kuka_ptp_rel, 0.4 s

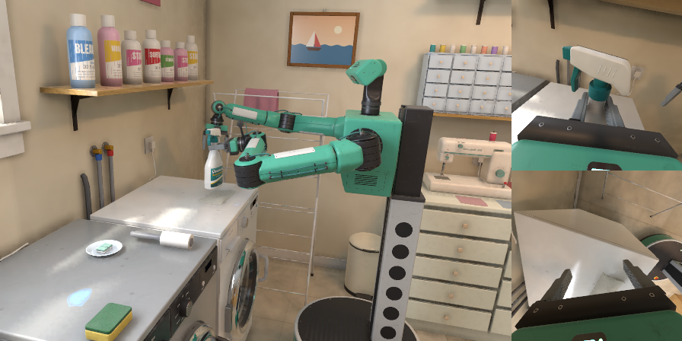R joints 87 25 -71 52 -95 96 88, 791 -231 178, 3 17 -99, -88 -46 -11, 99. L joints 78 21 -83 106 0 -90 83, 710 25 243, 98 9 -18, 8 -100 -2, 31. Torso joints 618. Camera 148 1584 603, 22 -94 -27, -97 -24 4

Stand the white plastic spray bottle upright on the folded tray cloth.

R: PTP_REL {A1 0.13, A2 0.00, A3 0.03, A4 -0.04, A5 0.04, A6 0.13, A7 -0.01}
L: PTP_REL {A1 -1.71, A2 -2.09, A3 -1.89, A4 -0.59, A5 -2.56, A6 -1.06, A7 1.50}
L: GRIP(0.0)
SET_torso({t1 -1.8})
